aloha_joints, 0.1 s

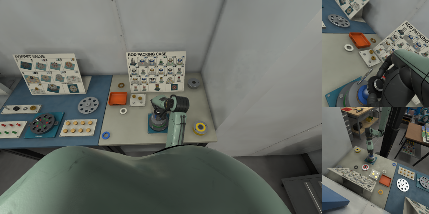R joints -26 2 121 26 -94 -30, 422 288 155, -5 5 -100, 41 91 2, 28, tips 21 24 130, 22 88 131, 8 54 76, -14 51 67. Torso joints 764. Base. Head 34 58. Camera 87 39 880, 44 30 -85, 56 -83 0
[-0.455, 0.035, 2.120, 0.452, -1.635, -0.522, 0.24, 0.021, 0.024, 0.130, 0.022, 0.088, 0.131, 0.008, 0.054, 0.076, -0.014, 0.051, 0.067, 0.764, 0.000, 0.000, 0.000, 0.598, 1.010]

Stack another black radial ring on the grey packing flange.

[-0.442, 0.042, 2.103, 0.479, -1.643, -0.516, 0.11, 0.022, 0.040, 0.124, 0.024, 0.073, 0.125, 0.008, 0.054, 0.076, -0.014, 0.051, 0.067, 0.764, 0.000, 0.000, 0.000, 0.596, 1.010]
